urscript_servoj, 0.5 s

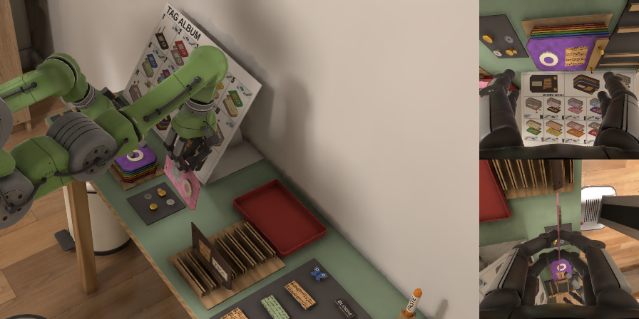R joints -14 7 67 28 125 146 -43, 521 -77 191, -17 1 -98, -98 2 17, 0, tips 19 -6 146, 18 6 146, -18 6 145, -18 -7 146. L joints -9 -23 20 112 24 -90 -57, 478 149 121, 56 -4 -83, 3 100 -2, 126, tips 18 77 145, 18 -77 145, -18 -77 145, -18 76 145. Torso joints 788. Base. Camera -11 -1001 1239, 43 58 -70, 84 -53 8
servoj([-0.2377, 0.1140, 1.1745, 0.4945, 2.1835, 2.5410, -0.7441]) # right
rq_move(255) # right
set_thumb([0.019, -0.006, 0.146]) # right
set_index([0.018, 0.006, 0.146]) # right
set_middle([-0.018, 0.006, 0.145]) # right
set_ring([-0.018, -0.007, 0.146]) # right
servoj([-0.1517, -0.4089, 0.3503, 1.9620, 0.4117, -1.5652, -0.9867]) # left
rq_move(0) # left
set_thumb([0.018, 0.077, 0.145]) # left
set_index([0.018, -0.077, 0.145]) # left
set_middle([-0.018, -0.077, 0.145]) # left
set_ring([-0.018, 0.076, 0.145]) # left
set_torso([0.788])
set_base([0.000, 0.000, 0.0000])

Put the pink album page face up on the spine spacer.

servoj([-0.3456, 0.5806, 0.7248, 0.3156, 2.2754, 2.6060, -0.5453]) # right
set_thumb([0.019, 0.006, 0.140]) # right
set_index([0.018, -0.011, 0.137]) # right
set_middle([-0.018, -0.011, 0.136]) # right
set_ring([-0.018, 0.011, 0.137]) # right
servoj([-0.4182, -0.5425, 0.2121, 2.0752, -0.0733, -0.9822, -0.8787]) # left
set_thumb([0.018, 0.089, 0.137]) # left
set_index([0.018, -0.089, 0.138]) # left
set_middle([-0.018, -0.089, 0.137]) # left
set_ring([-0.018, 0.089, 0.138]) # left
set_base([0.000, 0.000, -0.0002])
